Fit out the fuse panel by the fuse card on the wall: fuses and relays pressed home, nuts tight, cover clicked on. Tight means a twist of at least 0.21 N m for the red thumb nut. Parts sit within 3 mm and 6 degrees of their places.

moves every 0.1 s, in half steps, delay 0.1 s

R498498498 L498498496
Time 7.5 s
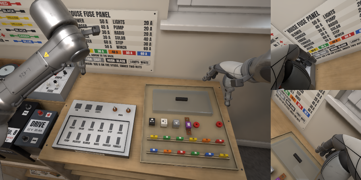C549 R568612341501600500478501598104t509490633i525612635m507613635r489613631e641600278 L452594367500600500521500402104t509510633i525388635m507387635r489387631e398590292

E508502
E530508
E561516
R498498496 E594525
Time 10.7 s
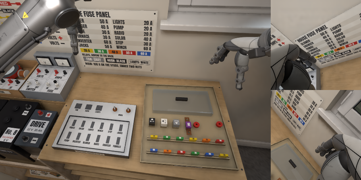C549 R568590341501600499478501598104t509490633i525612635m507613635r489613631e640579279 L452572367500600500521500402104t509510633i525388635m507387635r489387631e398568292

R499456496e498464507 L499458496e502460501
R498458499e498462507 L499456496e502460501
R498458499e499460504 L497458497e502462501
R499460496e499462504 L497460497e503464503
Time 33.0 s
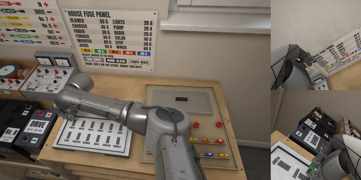C549 R420657344500600500401500514001t517541634i523559636m506558635r489547560e516593292 L439524359500600500497500400104t509510633i525388635m507387635r489387631e369520300

Rt497526489
Rt497526489
Rt497526489
Rt496526489
Rt496526489
R501498498500498500500t496526489
R503502497500498502500t496526489
R503506497499496504500t495525489
R505510497496494507500t495525489
R505512497496492509500t495525489
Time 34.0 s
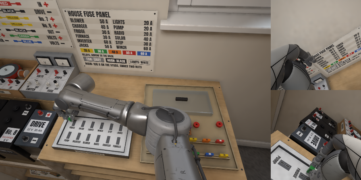C549 R421658344499600500401499512001t517541634i523559636m506558635r489547560e517593292 L439524359500600500497500400104t509510633i525388635m507387635r489387631e369520300

R505514497496492509500t495526489m500490495
R503512497496494507500t495526489
R503508497495496505500t494526489
R503504497497496503500t494526489
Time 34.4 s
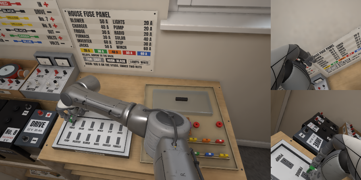C549 R421661344493600496400493507001t517540634i523558636m507558635r489547560e516595291 L439524359500600500497500400104t509510633i525388635m507387635r489387631e369520300

R503500497t494526489i499483493
Rt494526489
Rt494526488
Rt494526489i497486495m498489494
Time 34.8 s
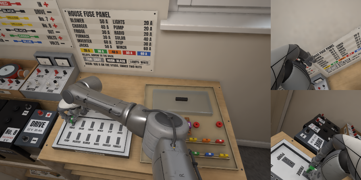C549 R421662344492599494400492505001t517540634i526558636m508558635r489547560e515596291 L439524359500600500497500400104t509510633i525388635m507387635r489387631e369520300

Rt494526489i497487495m498488494
Rt494526489
Rt494526489
Rt494526489i496488495
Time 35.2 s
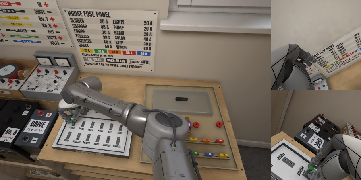C549 R421662344492599494400492505002t517540634i527557636m507559635r489547560e515596291 L439524359500600500497500400104t509510633i525388635m507387635r489387631e369520300

Rt494526489
R499498496502502500500t493523491i497489496m499490495
R499498496502504500500t493520492m499491495
R499498496502506500500t493518493i498490496m499492496
